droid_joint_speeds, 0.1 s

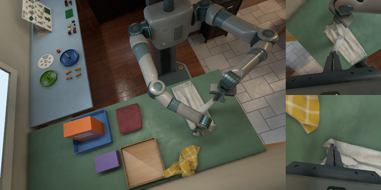R joints 84 4 -102 48 94 -76 124, 761 -35 29, 0 0 -100, -99 -17 0, 3. L joints 97 25 -87 90 96 -96 38, 641 102 250, 0 0 -100, -47 -88 0, 4. Torso joints 682. Base. Camera 898 -292 1244, -40 -4 -91, 27 95 -16

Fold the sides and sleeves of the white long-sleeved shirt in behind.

[0.00, 0.00, 0.00, 0.01, 0.00, 0.00, 0.00, 1.00, 0.00, 0.01, 0.02, 0.11, 0.02, 0.00, -0.07, 0.95, 0.000, 0.000, 0.000, 0.00]
